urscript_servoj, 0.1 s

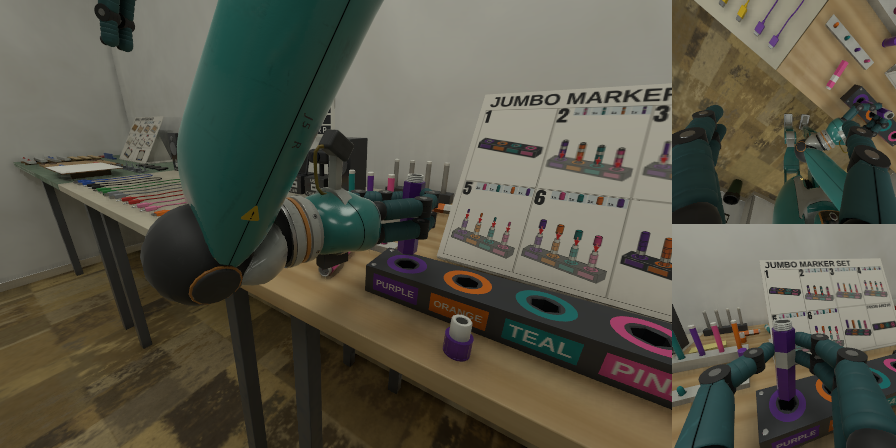R joints 127 -3 -135 83 -100 110 70, 518 -89 126, 61 -79 0, -79 -61 -1, 19, tips 0 -18 145, 12 18 146, -12 17 146. L joints 113 52 -57 71 -85 113 -43, 564 176 312, 0 0 -100, 0 -100 0, 126, tips 0 75 145, 12 -74 147, -12 -74 147. Torso joints 436. Base. Head 0 20. Camera 197 0 214, 94 0 -34, 0 -100 0
servoj([2.2195, -0.0559, -2.3634, 1.4431, -1.7525, 1.9238, 1.2211]) # right
rq_move(217) # right
set_thumb([0.000, -0.018, 0.145]) # right
set_index([0.012, 0.018, 0.146]) # right
set_middle([-0.012, 0.017, 0.146]) # right
servoj([1.9782, 0.9100, -1.0032, 1.2413, -1.4819, 1.9786, -0.7516]) # left
rq_move(0) # left
set_thumb([0.000, 0.075, 0.145]) # left
set_index([0.012, -0.074, 0.147]) # left
set_middle([-0.012, -0.074, 0.147]) # left
set_torso([0.436])
set_base([0.000, 0.000, 0.0000])
set_head([-0.0010, 0.3446])

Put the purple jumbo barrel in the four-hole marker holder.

servoj([2.1979, -0.0695, -2.3753, 1.4209, -1.7586, 1.9238, 1.2190]) # right
rq_move(248) # right
set_thumb([0.000, -0.010, 0.142]) # right
set_index([0.012, 0.012, 0.145]) # right
set_middle([-0.012, 0.011, 0.144]) # right
set_base([0.000, 0.000, -0.0001])
